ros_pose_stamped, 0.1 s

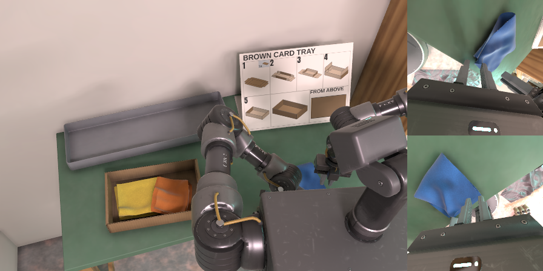R 417 -129 58, 0 0 -100, -23 -97 0, 16. L 366 -29 25, 45 -41 -79, 58 -54 61, 26. Base. Camera -242 295 1203, 61 -2 -79, -6 -100 -2
right_pose: {position: {x: 0.4174, y: -0.1289, z: 0.0582}, orientation: {x: -0.994, y: 0.113, z: 0.000, w: 0.001}}
right_gripper: {position: 0.0159}
left_pose: {position: {x: 0.3657, y: -0.0295, z: 0.0248}, orientation: {x: 0.868, y: 0.378, z: 0.130, w: 0.294}}
left_gripper: {position: 0.0256}
base: {forward: 0.0000, left: 0.0000, turn_left: 0.000}

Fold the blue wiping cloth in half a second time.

right_pose: {position: {x: 0.4174, y: -0.1288, z: 0.0583}, orientation: {x: -0.994, y: 0.113, z: 0.000, w: 0.001}}
left_pose: {position: {x: 0.3703, y: -0.0336, z: 0.0266}, orientation: {x: 0.868, y: 0.378, z: 0.130, w: 0.294}}
